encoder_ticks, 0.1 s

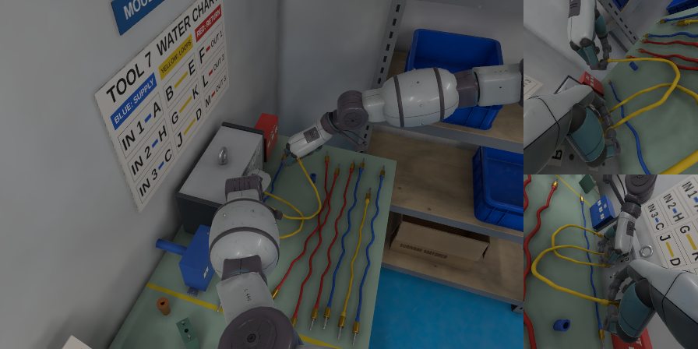R joints 74 55 -89 85 77 -27 -39, 779 -331 107, 40 -21 -89, 47 88 0, 1, tips 23 41 134, 32 69 135, 9 56 78. L joints 70 11 -87 58 76 -30 -31, 809 -151 43, 28 -2 -96, -33 94 -11, 0, tips 28 -43 133, 29 -66 136, 9 -55 79. Torso joints 569. Base. Camera 317 416 961, 43 -53 -73, -78 -62 0
2885,2672,1035,3011,2929,1745,1602,1,23,41,134,32,69,135,9,56,78,2848,2175,1061,2712,2914,1705,1700,0,28,-43,133,29,-66,136,9,-55,79,569,0,0,2048

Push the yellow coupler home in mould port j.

2884,2667,1035,3003,2935,1744,1596,0,25,54,128,30,55,125,9,56,78,2846,2168,1070,2683,2941,1705,1660,0,26,-54,129,30,-56,130,9,-55,79,570,0,0,2048
